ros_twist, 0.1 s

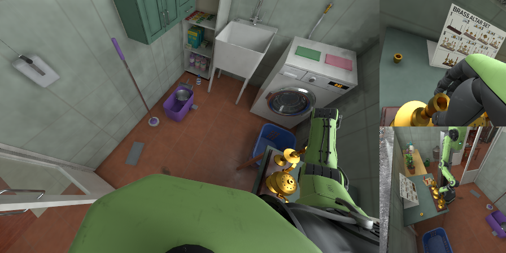R 427 -548 301, 3 1 -100, -77 -63 -3, 23, tips 14 27 124, 26 65 126, 5 65 124, -10 41 58. Base. Camera 114 12 932, 47 9 -88, 18 -98 0

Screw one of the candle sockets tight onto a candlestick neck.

twist: {linear: {x: 0.000, y: 0.000, z: 0.000}, angular: {x: 0.00, y: 0.02, z: -0.88}}
gripper: {position: 0.009}
thumb: {thumb_x: -0.021, thumb_y: -0.209, thumb_z: 0.060}
index: {index_x: 0.029, index_y: 0.112, index_z: 0.030}
middle: {middle_x: 0.002, middle_y: 0.091, middle_z: 0.041}
ring: {ring_x: 0.000, ring_y: 0.002, ring_z: 0.016}
cmd_vel: {linear: {x: 0.000, y: 0.000}, angular: {z: 0.00}}
